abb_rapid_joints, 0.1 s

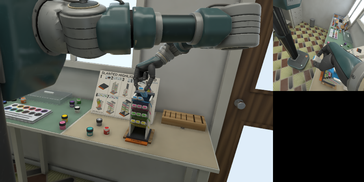R joints 110 72 -120 104 137 -80 -61, 367 -241 331, -41 0 -91, -1 100 0, 10, tips 17 29 124, 17 63 125, 7 45 63, -10 43 56, -22 42 51. Torso joints 836. Base. Camera -306 -369 542, 93 20 -32, 24 -97 8
MoveAbsJ [110.1,71.8,-120.0,104.4,137.4,-80.2,-60.5], vmax, fine, tool0;
g_MoveTo 10.1;
Set_thumb [17.3,28.8,124.3];
Set_index [16.7,62.8,125.4];
Set_middle [6.7,45.1,62.8];
Set_ring [-9.9,43.1,55.8];
Set_little [-21.8,42.1,50.7];
Set_torso [836.5];
Set_base [0.0,0.0,0.0];

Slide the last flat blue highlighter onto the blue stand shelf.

MoveAbsJ [107.8,68.4,-119.9,98.6,140.1,-83.4,-62.0], vmax, fine, tool0;
g_MoveTo 0.0;
Set_thumb [19.6,50.9,117.2];
Set_index [19.2,42.0,117.4];
Set_middle [6.7,45.2,62.8];
Set_ring [-10.0,43.4,55.7];
Set_little [-21.5,42.1,50.6];
Set_base [0.0,0.1,0.0];
